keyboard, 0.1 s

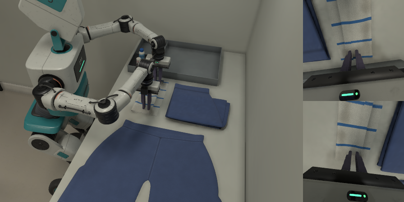R -21 991 1001, 0 100 0, 97 0 -26, 16. L 40 989 1205, 0 100 0, -97 0 26, 15. Base. Camera 1009, 0 69 73, 100 -1 0

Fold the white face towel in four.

R> f1 z4 L> f1 z5
